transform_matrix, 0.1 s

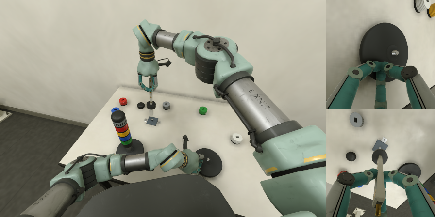R 640 -46 989, -1 0 -100, -91 41 1, 4, tips 0 -13 146, 5 6 144, -7 6 145. L 335 -218 774, 13 -64 -76, 15 -74 65, 0, tips 0 6 146, 4 -2 146, -5 -2 146. Base. Head -10 45. Camera 106 -14 1390, 69 -12 -71, -18 -98 0
right matrix: -0.414 -0.910 -0.006 0.640 -0.910 0.414 0.000 -0.046 0.002 0.005 -1.000 0.989; gripper: 0.004; thumb: 0.000 -0.013 0.146; index: 0.005 0.006 0.144; middle: -0.007 0.006 0.145
left matrix: 0.981 0.148 0.126 0.335 0.194 -0.743 -0.640 -0.218 -0.002 0.652 -0.758 0.774; gripper: 0.000; thumb: 0.000 0.006 0.146; index: 0.004 -0.002 0.146; middle: -0.005 -0.002 0.146
base: 0.000 0.000 0.000
head: -0.176 0.787

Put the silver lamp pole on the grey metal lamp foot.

right matrix: -0.325 -0.946 -0.007 0.636 -0.946 0.325 -0.001 -0.055 0.003 0.006 -1.000 0.989; gripper: 0.032; thumb: -0.001 0.019 0.123; index: -0.016 -0.018 0.121; middle: 0.021 -0.018 0.115
left matrix: 0.981 0.153 0.124 0.335 0.196 -0.748 -0.634 -0.218 -0.004 0.646 -0.764 0.769; gripper: 0.050; thumb: 0.000 -0.025 0.122; index: -0.033 0.019 0.106; middle: 0.032 0.019 0.107
head: -0.174 0.787
